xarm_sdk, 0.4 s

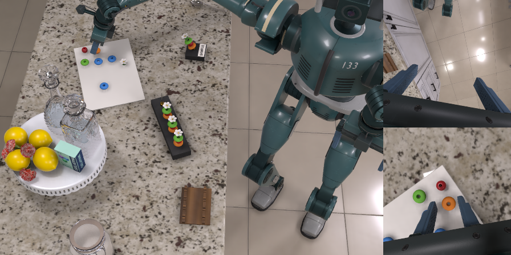R 301 -767 38, 15 -31 -94, -90 -44 0, 41. L 434 207 353, 0 0 -100, 0 100 0, 110. Base. Camera 1266 259 1526, -48 -31 -83, -55 84 0
right.set_servo_cartesian([301.4, -767.4, 38.0, -179.9, -19.9, -64.1])
right.set_gripper_position(313)
left.set_servo_cartesian([434.1, 206.7, 353.3, -180.0, 0.0, -180.0])
left.set_gripper_position(850)
base.move(0.0, 0.0, 0.0)

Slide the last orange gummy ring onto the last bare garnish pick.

right.set_servo_cartesian([301.5, -766.8, 19.6, -179.8, -20.0, -64.1])
